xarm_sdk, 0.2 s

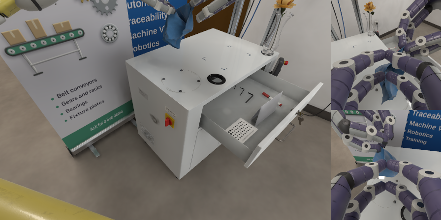R 886 107 1200, 32 70 -64, 91 -42 0, 0, tips 30 -9 235, 29 14 235, -29 8 236, -29 -11 235. L 919 219 1210, 38 -80 -47, -90 -43 0, 0, tips 29 7 236, 29 -12 236, -29 -13 235, -29 12 236. Camera 149 23 1397, 67 20 -71, 29 -96 0
right.set_servo_cartesian([886.5, 107.3, 1199.6, -179.8, -49.9, 65.4])
right.set_gripper_position(0)
right.move_thumb(29.9, -8.9, 235.3)
right.move_index(29.5, 13.5, 235.4)
right.move_middle(-29.5, 8.4, 235.6)
right.move_ring(-29.5, -11.1, 235.1)
left.set_servo_cartesian([919.3, 219.0, 1210.4, 179.9, -61.9, -64.4])
left.set_gripper_position(0)
left.move_thumb(29.3, 7.4, 235.6)
left.move_index(29.5, -11.9, 236.1)
left.move_middle(-29.5, -12.7, 235.5)
left.move_ring(-29.5, 12.0, 235.6)

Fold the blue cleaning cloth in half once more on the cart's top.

right.move_thumb(29.6, 7.9, 227.6)
right.move_index(29.5, -9.8, 224.7)
right.move_middle(-29.5, -14.3, 224.6)
right.move_ring(-29.5, 11.4, 224.6)
left.set_servo_cartesian([919.3, 219.3, 1210.4, 179.9, -61.9, -64.4])
left.move_thumb(29.3, -9.3, 227.7)
left.move_index(29.5, 13.1, 224.2)
left.move_middle(-29.5, 11.0, 224.8)
left.move_ring(-29.5, -11.8, 224.7)
